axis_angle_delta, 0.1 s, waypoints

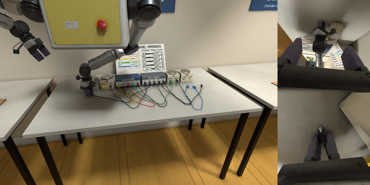R 260 162 755, 0 0 -100, 92 -39 0, 18. L 223 384 1029, 8 -46 -88, 99 17 0, 94. Base. Camera -706 -210 1270, 88 3 -47, 2 -100 -2

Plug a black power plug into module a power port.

right position: 0.0 0.0 0.0; rotation: 0.28 0.11 0.95 0.6; gripper: 0.0
left position: 0.0 0.0 0.0
base: 0.0 0.0 0.0
